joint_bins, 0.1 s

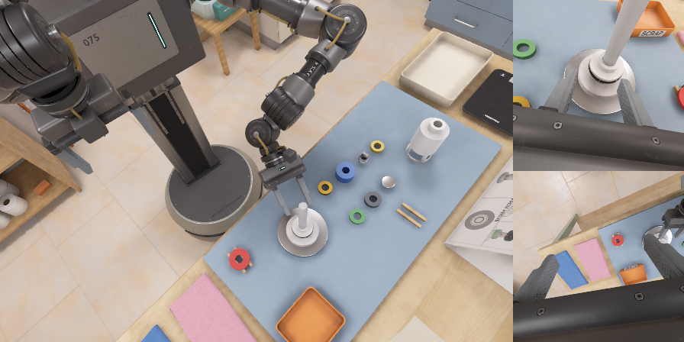R joints 140 17 -102 101 -84 47 172, 441 -124 430, 0 0 -100, 0 100 0, 110. L joints 75 32 -101 113 -29 -68 -57, 610 128 92, 83 -14 -54, -17 -99 0, 53. Torso joints 800. Base. Camera 831 -43 840, -44 17 -88, 57 81 -12

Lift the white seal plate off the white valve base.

128 128 128 128 128 128 128 255 128 126 127 123 130 130 126 129 128 128 128 128
